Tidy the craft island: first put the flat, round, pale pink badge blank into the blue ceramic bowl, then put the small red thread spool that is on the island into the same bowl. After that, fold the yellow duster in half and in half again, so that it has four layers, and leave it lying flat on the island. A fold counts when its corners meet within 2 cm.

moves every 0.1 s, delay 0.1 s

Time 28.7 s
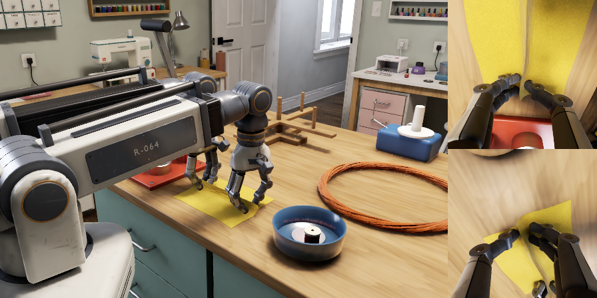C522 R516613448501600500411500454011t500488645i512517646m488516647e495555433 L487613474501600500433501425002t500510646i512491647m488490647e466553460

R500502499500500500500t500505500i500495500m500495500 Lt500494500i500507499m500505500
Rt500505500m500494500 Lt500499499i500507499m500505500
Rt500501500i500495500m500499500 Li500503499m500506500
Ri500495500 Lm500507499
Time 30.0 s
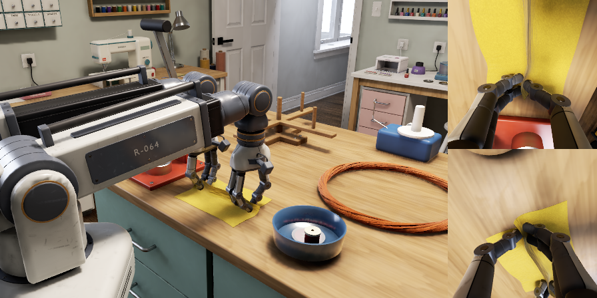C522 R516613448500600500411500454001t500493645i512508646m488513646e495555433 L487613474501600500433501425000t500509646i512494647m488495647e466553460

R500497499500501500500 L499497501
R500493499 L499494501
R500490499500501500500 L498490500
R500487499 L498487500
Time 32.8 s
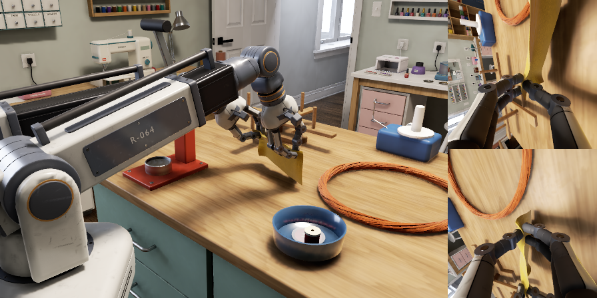C522 R543591473537591520420543457000t500493645i512508646m488511646e501541445 L524591508569561538446579471000t500509646i512494647m488495647e461554469

hold
hold
R495501496500503501500 L492502497500500502500
R490504493501506502500 L485506493499500505500
R483508489503510504500 L479509490499500507500
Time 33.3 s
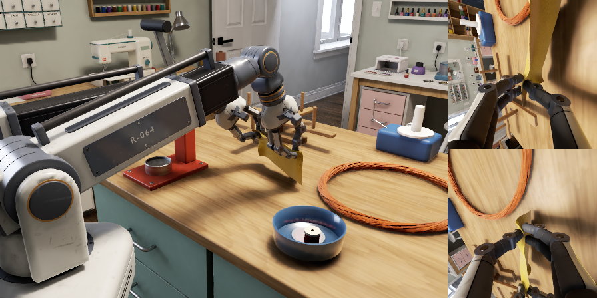C522 R542591473537591520419542459000t500493645i512508646m488511646e500542445 L523592507568563537445578470000t500509646i512494647m488495647e460554468

R479511486503513506500 L476511488499500508500
R477512485503513507500 L474513487499500508500
R476513486502512507500 L473514487500500507500
R475514485500510507500 L474514487501499506500
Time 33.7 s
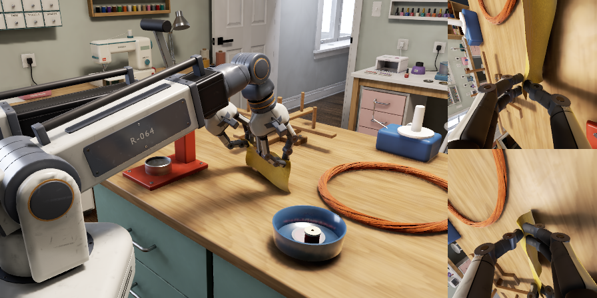C522 R534596468533593518411537474000t500493645i512508646m488512646e494545441 L513597502562570536437571469000t500509646i512494648m488495647e455556464

R475515485499509508500 L474515487502499505500
R475516484498508508500 L475514488502500505500
R475515484497507508500 L476513489503500504500
R477512486496504509500 L478510490503500503500
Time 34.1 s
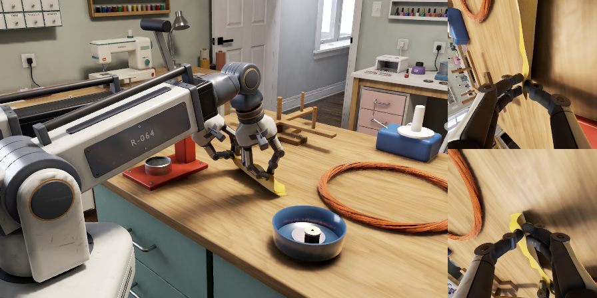C522 R523603462525596513405526486000t500493644i512508646m488512646e489549438 L503604496556573539432568471000t500509646i512494648m488495647e448560457

R481510488496502509500 L480509491502500503500
R484507490496501508500 L483507493502500502500
R487505491496500507500 L485506494
R492502493 L490503496502499501500
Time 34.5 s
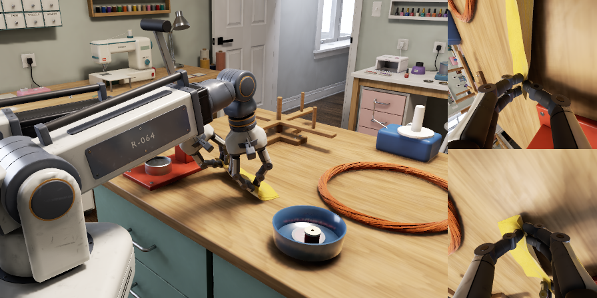C522 R516607459514599508402515486000t500493644i512508646m488512646e489551438 L497607493555573540431567473000t500509646i512494648m488495647e443562453

hold
hold
L498498501500500500500
hold
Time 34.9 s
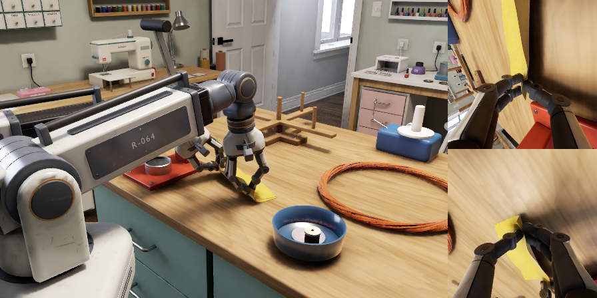C522 R516607458513599507402514486000t500493644i512508646m488513646e489551438 L496608492554573541431567473000t500509646i512494648m488495647e442563452

hold
R496501497499501502500
R493503496498501503500
R491504495497500504500
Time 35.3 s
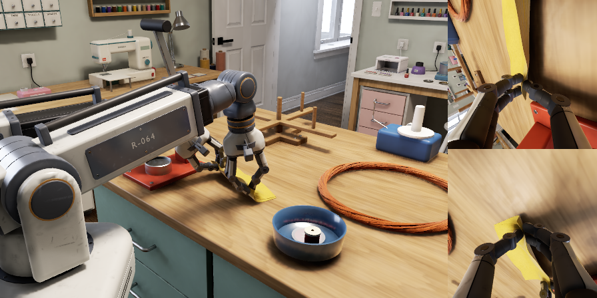C522 R515608458511599506402512486000t500493644i512508646m488512646e489551438 L496608492554573541431567473000t500509646i512494648m488495647e442563452

R490504495497500504500 L498499501
R491504495498500504500
R492503495498500503500t500507497i500494498
R494502496499500502500t500502499i500498499m500498499
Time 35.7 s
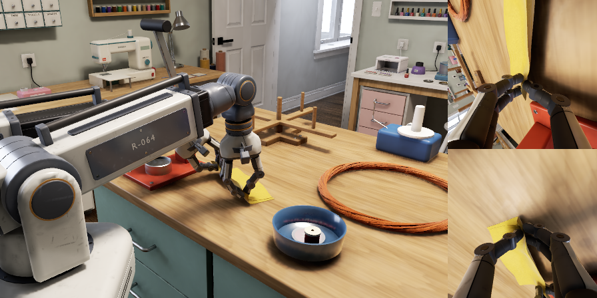C522 R512610457507600503401507485000t500493644i512508646m488512646e489552438 L496608492554573541431567473000t500509646i512494647m488495647e442563452

Rt500492500i500506500m500504500
Rt500486501i500512500m500508501
Rt500486501i500512501m500508501
L499498500
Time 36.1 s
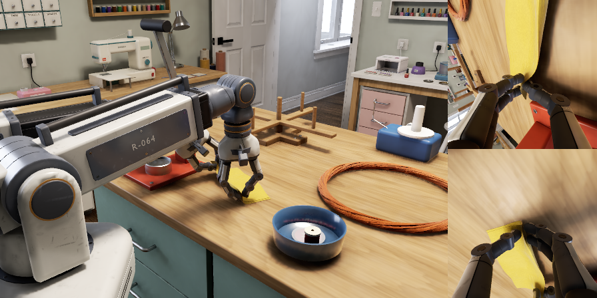C522 R511611456505600503401506485018t500482645i512517646m488518647e489553438 L495608492554573541431567473000t500508646i512495647m488495647e442563452

hold
Rt500499500i500501500
R498498499500500501500
R494496497499501502500
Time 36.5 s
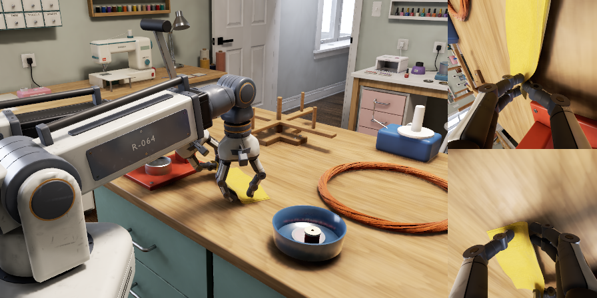C522 R511611456505600502401505485025t500478645i512520647m488520647e489553438 L495608493554573541431567473000t500508646i512495647m488495647e442563452

R490493494498502504500
R487491493497502505500
R487490492497502506500
R491487492498505504500
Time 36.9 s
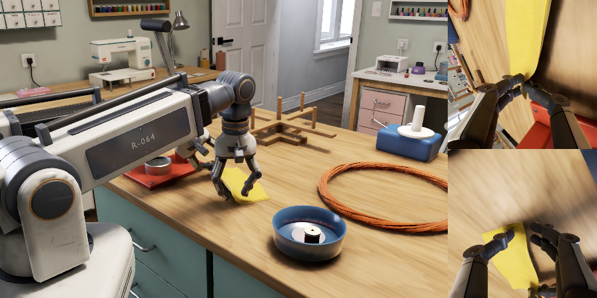C522 R506607453497600499401497489025t500478645i512520647m488520647e488551438 L495608493554573541431567473000t500508646i512495647m488495647e442563452

R497483492499509502500
R505477491500513499500
R511473491500516498500
R515472490501518497500
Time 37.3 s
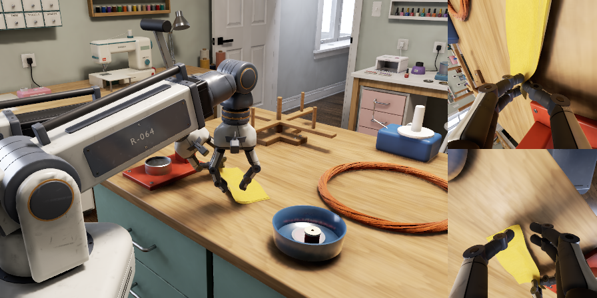C522 R509598450498600499400499508025t500478645i512520647m488520647e490544435 L495608493554573541431567473000t500508646i512495647m488495647e442563452

R519475487501519498500
R528479482501519498500
R536483477500519499500
R542486473500518500500
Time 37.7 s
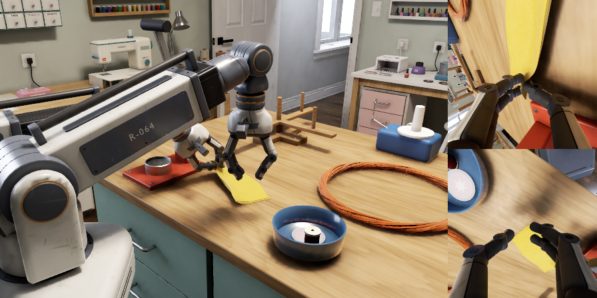C522 R521590442500600500406500534025t500478645i512520647m488520647e498537430 L495608493554573541431567473000t500508646i512495647m488495647e442563452

R543489472500518500500
R542490473500518499500
R538491475499516499500
R529493481499512500500
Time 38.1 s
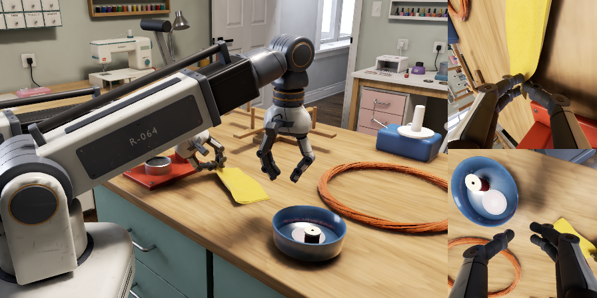C522 R536587433500600500415500553025t500478645i512520647m488520647e514534423 L495608493554573541431567473000t500508646i512495647m488495647e442563452

R519495487500508500500
R508497494500504499500
hold
hold
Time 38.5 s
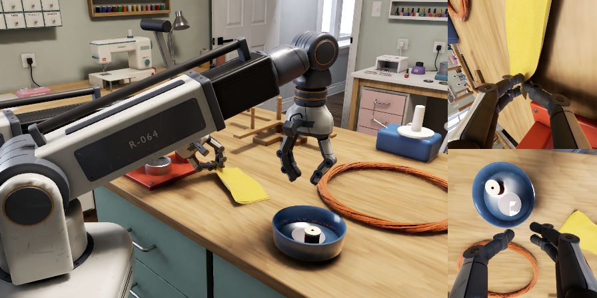C522 R541586429500600500420500560025t500478645i512520647m488520647e519533420 L495608493554573541431567473000t500508646i512495647m488495647e442563452

R499498499 L499498499503503500500
L500497497506505500500
L500496496509508501500
R499499500 L500495495511511501500
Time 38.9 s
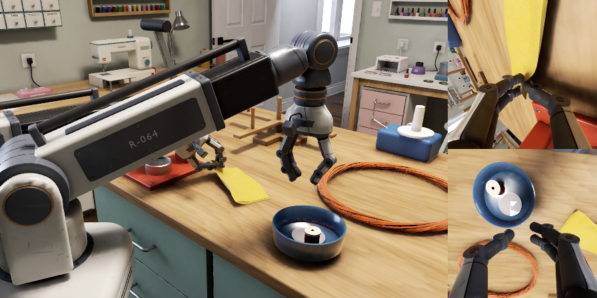C522 R541586429501600500420501559025t500478645i512520647m488520647e518533420 L496607492556571543429568482000t500508646i512495647m488495647e441564451

L500494495513513501500
L500494494514514501500
L500494494515514501500
L500495494514513501500
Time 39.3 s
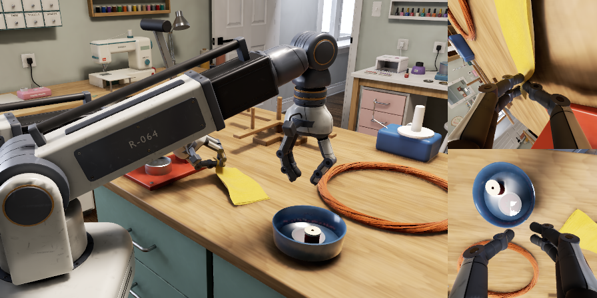C522 R541586429501600500420501559025t500478645i512520647m488520647e518533420 L496605489564562544427567512000t500508646i512495647m488495647e437566448

L500494495514513501500
L500494495514513501500
L500493495514514501500
L500494495514514501500
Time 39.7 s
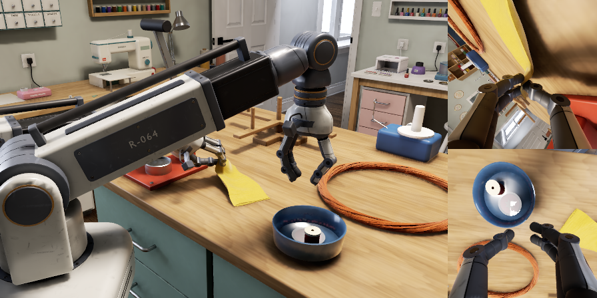C522 R541586429501600500420501559025t500478645i512520647m488520647e518533420 L497603488571556543430562535000t500508646i512495647m488495647e433568446

L500494495515514501500
L500495495515513501500
L500494493515512501500
L501493491516510500500
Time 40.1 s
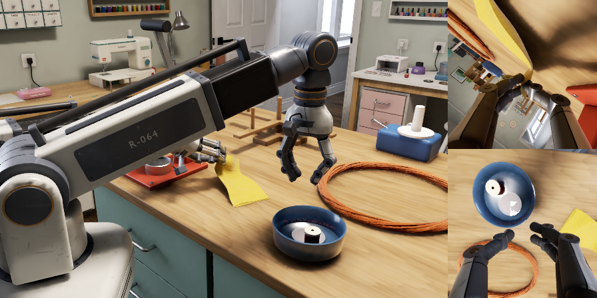C522 R541586429501600500420501559025t500478645i512520647m488520647e519533420 L498601485578548540438549562000t500508646i512495647m488495647e430570446

L502492489517509499500
L502493489518509499500
L502494489518509501500
L503495488518508502500
